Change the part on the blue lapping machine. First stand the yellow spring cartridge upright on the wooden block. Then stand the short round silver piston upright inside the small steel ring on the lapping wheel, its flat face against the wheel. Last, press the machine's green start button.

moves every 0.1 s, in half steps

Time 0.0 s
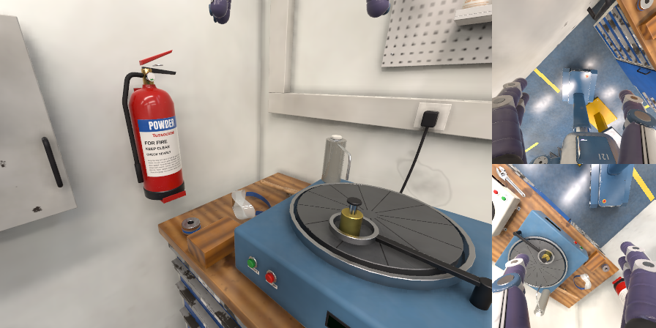C521 R510480313503600497400503501126t500425646i512574647m488574647e481457242 L360503343500600501600501498126t500575645i512426647m488426647e350453258

R499500493t500501500i500499500m500499500 L499500493
R505504496t500512500i500488500m500488500 L502496493
R511520504503502500500
R525540516507502502500t500511499i500489499m500489499
R540556525511500501500t500507499i500490499m500490499
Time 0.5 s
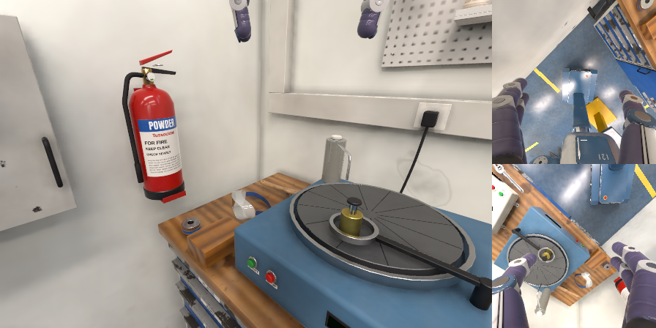C521 R514485316502600500400502502106t500438646i512560647m488560647e484458242 L360503343500600501600500498126t500575645i512426647m488426647e350453258

R552568533516500500500t500506500i500489500m500489500
R555574538517500499500t500506500i500488500m500488500
R555574541517502499500t500506500i500488500m500488500
R552576543517502499500t500507500i500495500m500495500
R549572543516502498500t500508500i500495500m500495500
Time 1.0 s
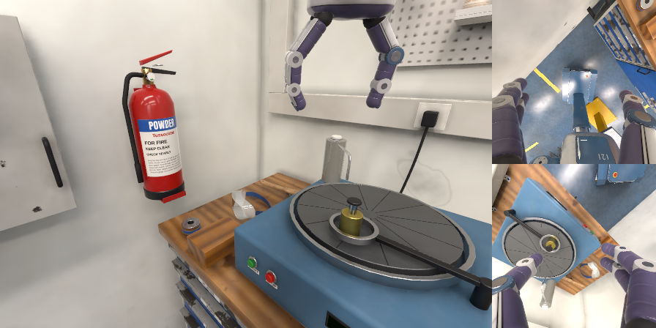C521 R528505329503599514400502502082t500447646i512546647m488546647e493466244 L360503343500600501600501498126t500575645i512426647m488426647e350453258

R550572544516500498500t500509500i500496500m500496500
R551572542517500499500t500503500i500499500m500499500
R553574538517502499500t500507500i500491500m500491500
R553578535517502499500t500502500i500499500m500499500
R550578534517502499500t500503500
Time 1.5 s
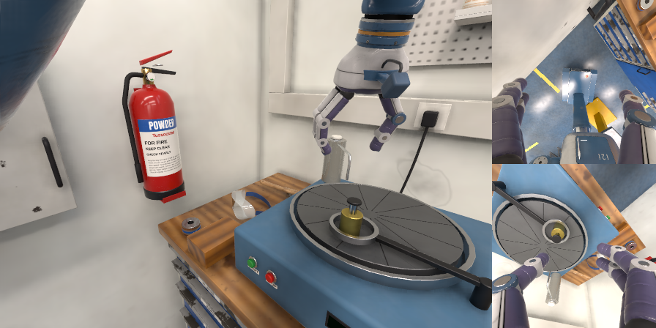C521 R542525343503596528400502503068t500455646i512540647m488540647e500476250 L360503343500600501600501498126t500575645i512426647m488426647e350453258

R549582533517502499500t500508500i500496500m500496500
R549584530514500499500t500501500i500501500m500501500
R543580525514500499500
R532576521512502499500i500503500m500503500
R521560511509502498500 L499498493
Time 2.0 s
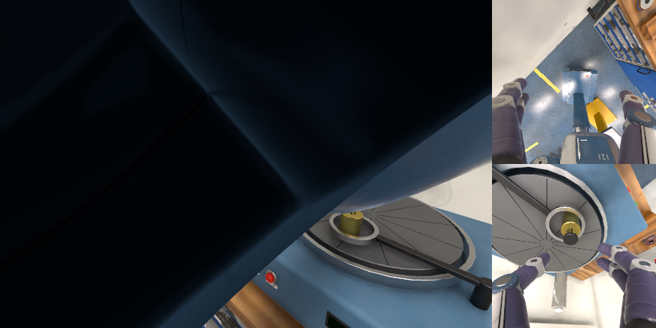C521 R554546353503593538400502503068t500457646i512542647m488542647e504488260 L360503343499600501600501498126t500575645i512426647m488426647e350453258

R510542500
R503520490504502499500
R496506485
hold
hold
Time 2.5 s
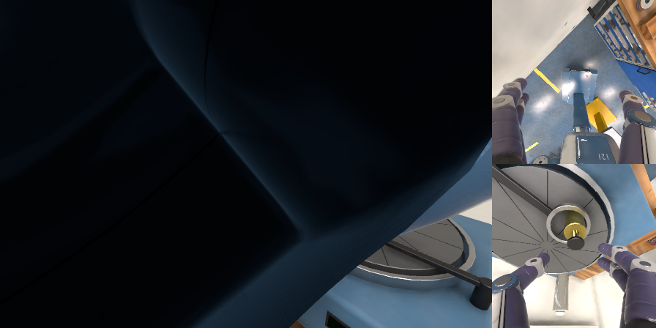C521 R556550354503592540400502503068t500457646i512542647m488542647e505491262 L360503343499600501600501498126t500575645i512426647m488426647e350453257

hold
hold
hold
R492498481
hold
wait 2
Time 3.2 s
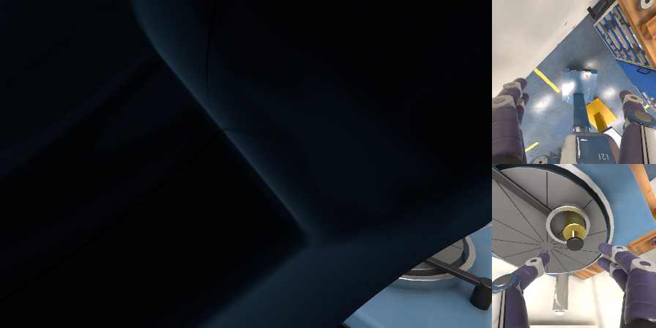C521 R556550354503592540400502503068t500457646i512542647m488542647e505491261 L360503343499600501600501498126t500575645i512426647m488426647e350453258

hold
R494512487
R496530488
R494552489
R491564489
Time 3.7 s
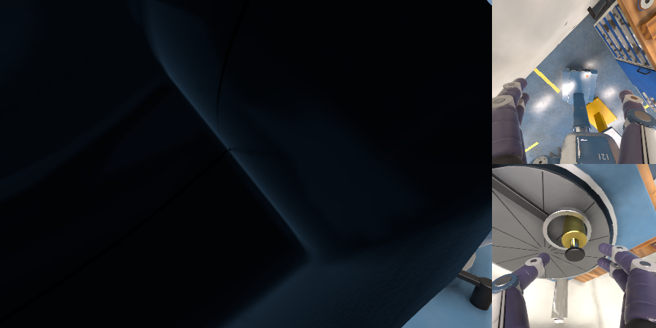C521 R555558355503592540400502503068t500457646i512542647m488542647e506493261 L360503343499600501600501498126t500575645i512426647m488426647e350453258

R492562486
R495550484
R496532482
R496518482
hold
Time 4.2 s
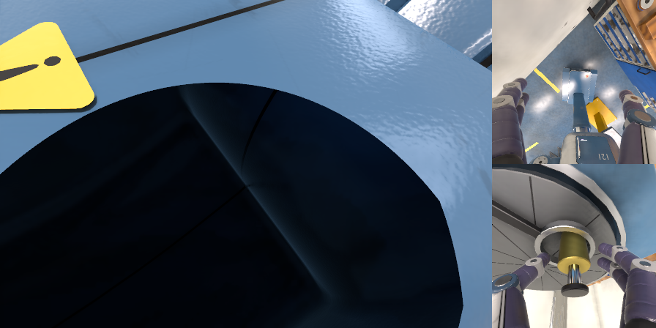C521 R555569355503592540400502503068t500457646i512542647m488542647e507496262 L360503343499600501600501498126t500575645i512426647m488426647e350453258

hold
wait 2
Rt500506500i500494500m500494500
Rt500512500i500488500m500488500
Rt500512500i500488500m500488500
Rt500512500i500488500m500488500
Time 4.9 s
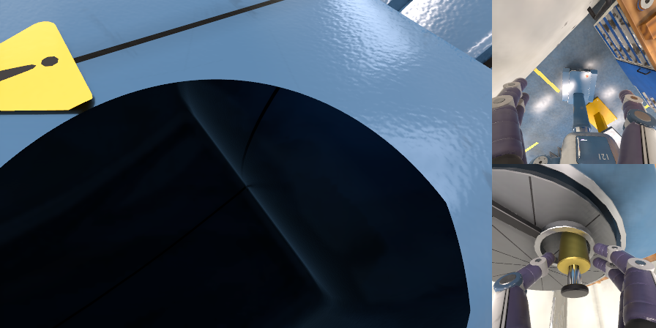C521 R555569355503592540400502503051t500466646i512533647m488533647e508496262 L360503343499600501600501498126t500575645i512426647m488426647e350453258

Rt500504499i500497499m500497499
Rt500515496i500489497m500489497
Rt500525490i500481494m500481494
Rt500533486i500475492m500475492
hold
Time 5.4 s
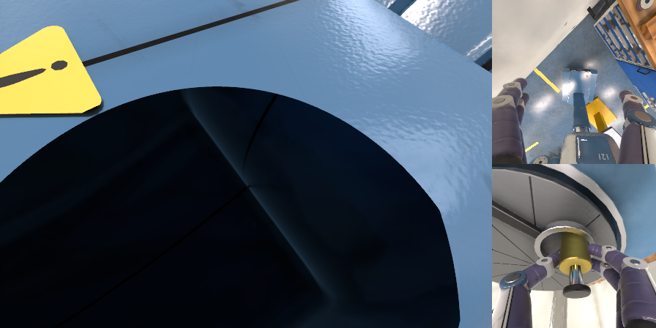C521 R555569355503592540400502503035t500474644i512526645m488526645e508496262 L360503343499600501600501498126t500575645i512426647m488426647e350453258

R496478482t500531486i500475492m500475492
R495458484
R490434485t500530487
R480422488t500529487i500476492m500476492
R454438503
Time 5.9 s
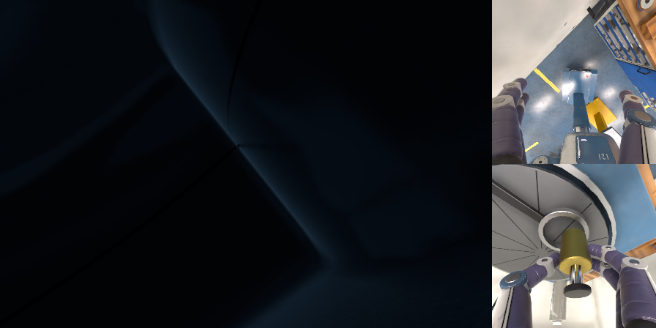C521 R553556356503591540400502503035t500474644i512526646m488526646e506492260 L360503343499600501600501498126t500575645i512426647m488426647e350453258

R428470521499502498500t500528488i500477492m500477492
R412500531t500527489i500477493m500478493
R405512534497500500500
R405514532i500478493
R404514530
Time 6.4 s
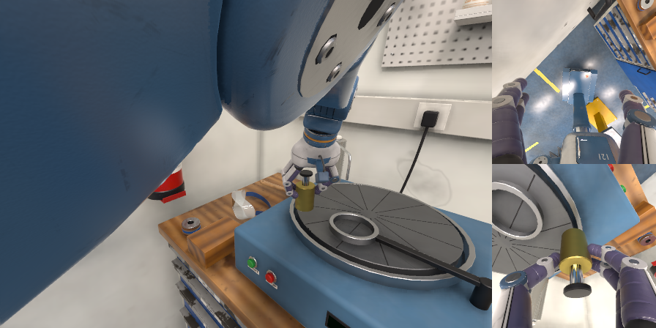C521 R529557368504592539400503503035t500474644i512526646m488526646e498484265 L360503343499600501600501498126t500575645i512426647m488426647e350453257

R405516529500502500500
R408518532t500526490m500479493
R404518537498502501500
R403520538
R407518537500500500500
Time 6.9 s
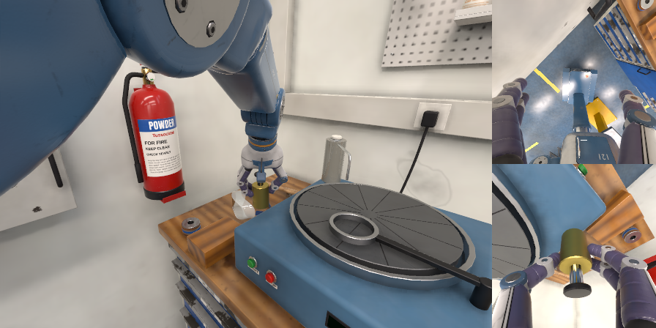C521 R504563380504593537400503504035t500474644i512526646m488526646e484480276 L360503343499600501600501498126t500575645i512426647m488426647e350453257

R408516535500500500500
R406514533500500500500
R405516534500500500500
R410526535500500500500
R424542532498500501500
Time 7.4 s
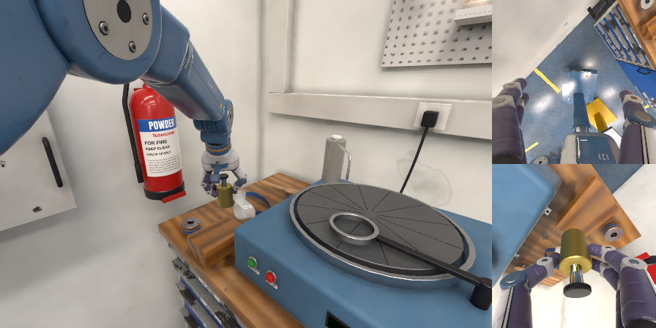C521 R480570391505593536400504503035t500474644i512526646m488526646e467482289 L360503343499600501600501498126t500575645i512426647m488426647e350453257

R445568523
R467588510
R486586498t500525490i500479493
R498568491
R503546488
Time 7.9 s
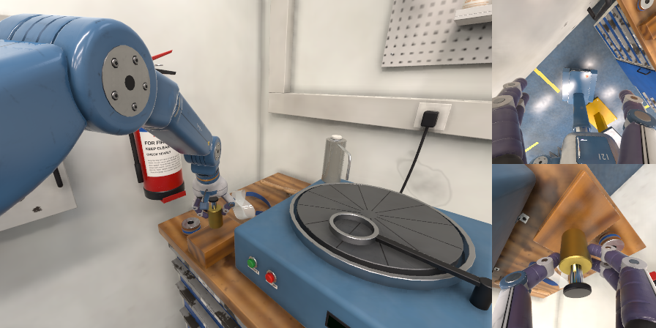C521 R473591395504593536400503503035t500474644i512526646m488526646e461494297 L360503343499600501600501498126t500575645i512426647m488426647e350453257

R501528489
R501508492
hold
hold
R503496490
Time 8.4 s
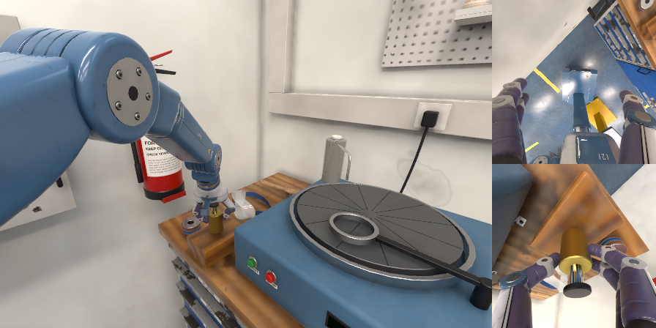C521 R474594395504593536400503503035t500474644i512526646m488526646e461496298 L360503343499600501600501498126t500575645i512426647m488426647e350453257

R503498490
R501502489
R500504490
R499506488
R499508488
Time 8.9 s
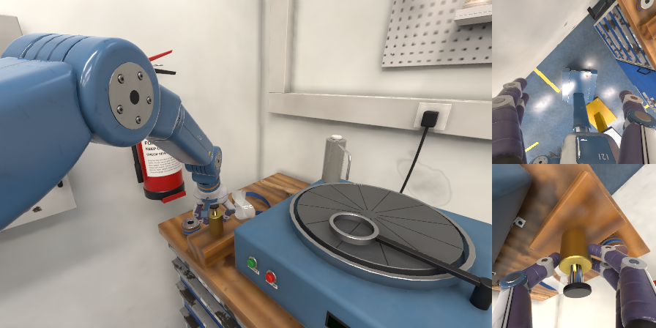C521 R473595395504593536400503503035t500474644i512526646m488526646e461497299 L360503343499600501600501498126t500575645i512426647m488426647e350453257

R501508489
R501504489
R501506489
R501508489
R501496489 L501500494
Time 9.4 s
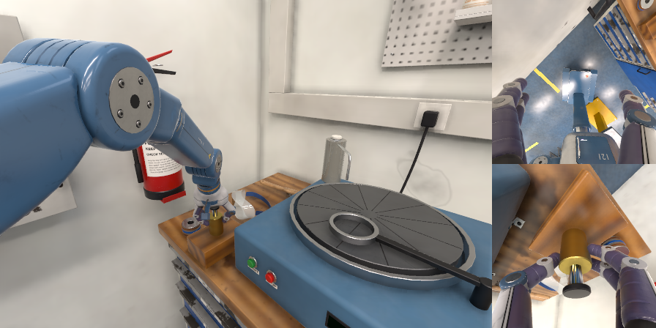C521 R474596395504593537400503503035t500474644i512526646m488526646e461498299 L360503343499600501600501498126t500575645i512426647m488426647e350453257

hold
hold
L499498493
hold
hold
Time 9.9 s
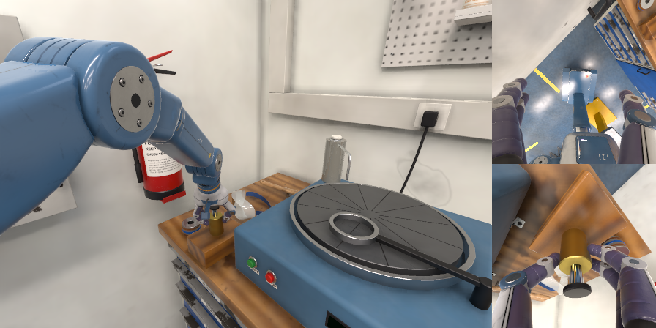C521 R474596395504593536400503503035t500474644i512526646m488526646e461498299 L360503343499600501600501498126t500575645i512426647m488426647e350453257

R500500490
R501502489
hold
R500502487
hold
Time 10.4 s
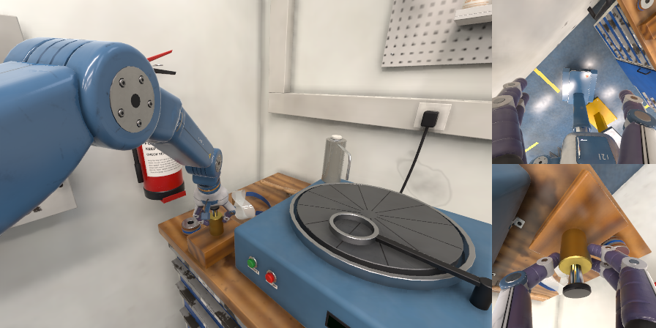C521 R474596395504593537400503503035t500474644i512526646m488526646e461498299 L360503343499600501600501498126t500575645i512426647m488426647e350453257

hold
Rt500513496i500489497m500489497
R500502487t500501500i500499500m500499500
R500500487t500498500i500502500m500502500
R500498490t500497500i500504500m500504500
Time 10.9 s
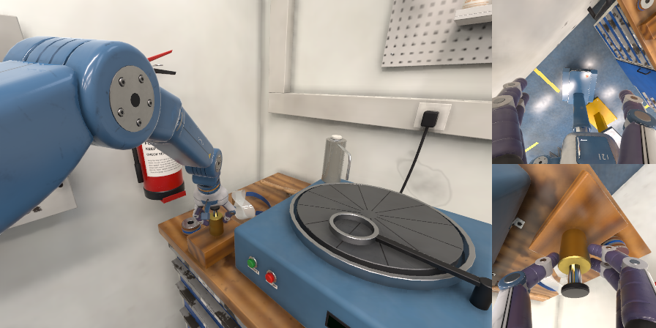C521 R474596395504593536400503503039t500471645i512527646m488527646e461498299 L360503343499600501600501498126t500575645i512426647m488426647e350453257

R497500500497500500500t500490500i500511500m500511500
R493504511494500499500t500476500i500523500m500523500
R487510510t500478500i500520500m500520500
R484514502t500487500i500513500
R482520496m500505500
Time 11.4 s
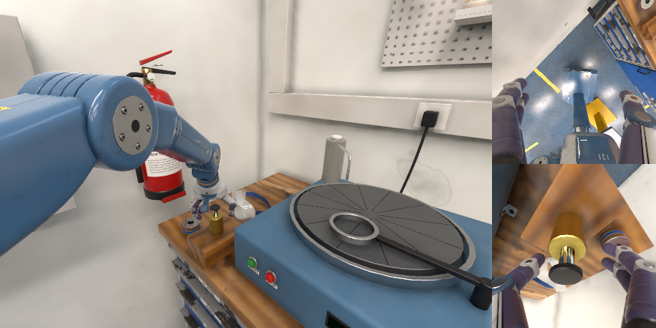C521 R472595403505593536400504503083t500449645i512549646m488549646e458504302 L360503343499600501600501498126t500575645i512426647m488426647e350453257

R481522492
R481504502500500500500
R456530489499502498500
R422554485502504496500
R413566477506504495500
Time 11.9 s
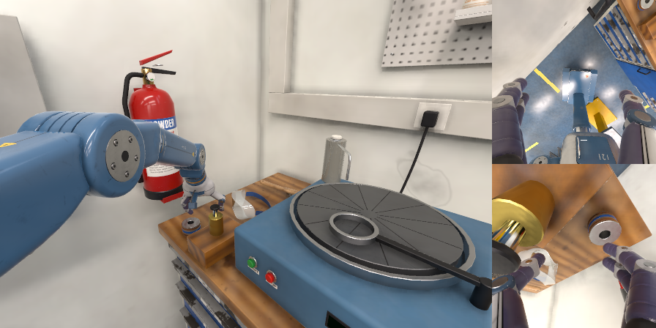C521 R461597412508590543400506505083t500449645i512549646m488550646e451514305 L360503343499600501600501498126t500575645i512426647m488426647e350453257

R427542476511502494500
R439534471512502496500
R454532468508502497500
R467538465502500496500
R481532466
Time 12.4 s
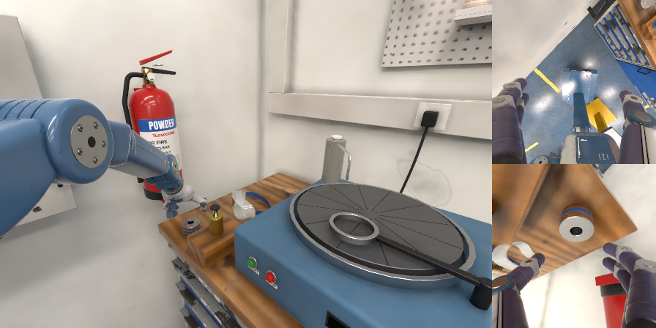C521 R448599414512583554401509507083t500449645i512549646m488550646e442511305 L360503343499600501600501498126t500575645i512426647m488426647e350453257

R493528465494500499500
hold
hold
hold
hold
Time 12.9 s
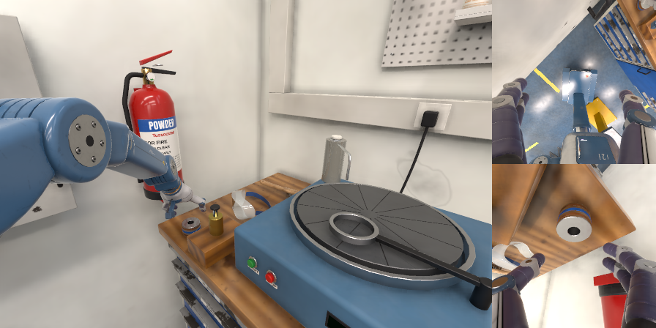C521 R447599415511583555401509507083t500449645i512549646m488550646e442510305 L360503343499600501600501498126t500575645i512426647m488426647e350453257

R503526465
hold
R504526463
hold
R502524463
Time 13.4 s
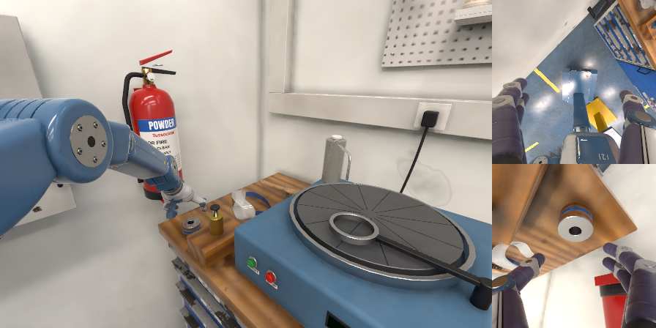C521 R448599415511583554401509507083t500449645i512549646m488550646e442511305 L360503343499600501600501498126t500575645i512426647m488426647e350453257

hold
R500536462
R502556460
R503576459490502500500
R503588459
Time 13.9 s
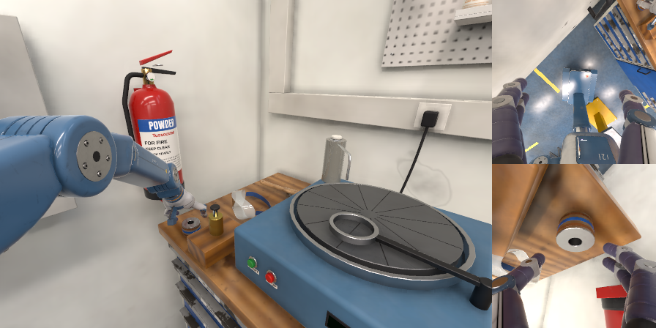C521 R448606415512584554401509508083t500449645i512549646m488550646e442515306 L360503343499600501600501498126t500575645i512426647m488426647e350453257

R503584459
R501568456
R500548454
R500534452
hold
